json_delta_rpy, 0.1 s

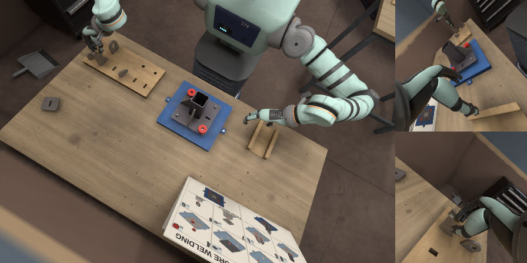R 490 -406 92, 17 0 -99, 0 -100 0, 18, tips 13 24 104, 17 55 106, 4 55 105. L 436 251 118, 0 0 -100, -34 94 0, 70, tips 13 2 105, 18 -81 106, 3 -81 105. Base. Camera 771 111 690, -32 -5 -95, -49 87 12

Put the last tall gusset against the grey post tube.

{"right": {"position": {"x": 0.2, "y": -0.2, "z": -2.5}}}
